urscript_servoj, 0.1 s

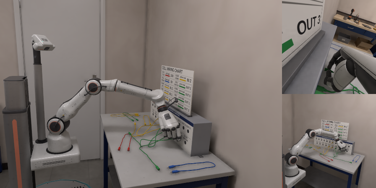R joints 22 36 67 -53 68 79, 741 -374 48, 32 2 -95, -17 -98 -8, 0, tips 24 52 155, 27 77 157, 9 64 89, -14 62 79, -31 60 72. Torso joints 284. Base. Camera 78 -1394 573, 37 91 -20, 93 -37 4
servoj([0.3861, 0.6315, 1.1688, -0.9210, 1.1886, 1.3842])
rq_move(255)
set_thumb([0.024, 0.052, 0.155])
set_index([0.027, 0.077, 0.157])
set_middle([0.009, 0.064, 0.089])
set_ring([-0.014, 0.062, 0.079])
set_little([-0.031, 0.060, 0.072])
set_torso([0.284])
set_base([0.000, 0.000, 0.0000])

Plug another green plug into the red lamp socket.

servoj([0.3855, 0.6339, 1.1647, -0.9215, 1.1907, 1.3834])
set_thumb([0.028, 0.073, 0.144])
set_index([0.031, 0.057, 0.144])
set_ring([-0.014, 0.062, 0.078])
set_little([-0.032, 0.060, 0.071])
set_base([0.000, 0.000, 0.0001])
